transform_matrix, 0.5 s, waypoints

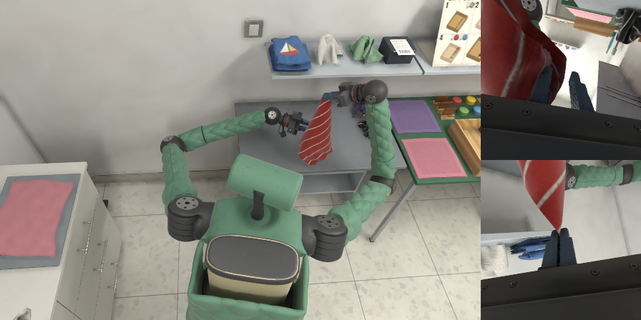R 633 -221 1152, 41 71 -57, -87 50 0, 2. L 687 -221 900, -16 -98 -8, 99 -16 0, 27. Base. Camera -488 7 2120, 61 6 -79, 14 -99 3
right matrix: -0.287 -0.866 0.409 0.633 -0.497 0.500 0.709 -0.221 -0.819 0.000 -0.574 1.152; gripper: 0.002
left matrix: 0.010 0.988 -0.155 0.687 0.082 -0.156 -0.984 -0.221 -0.997 -0.003 -0.083 0.900; gripper: 0.027
base: 0.000 0.000 0.000

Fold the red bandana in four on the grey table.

right matrix: -0.287 -0.866 0.409 0.633 -0.497 0.500 0.709 -0.221 -0.819 0.001 -0.574 1.152; gripper: 0.000
left matrix: 0.006 0.988 -0.155 0.680 0.084 -0.155 -0.984 -0.220 -0.996 -0.007 -0.084 0.900; gripper: 0.004
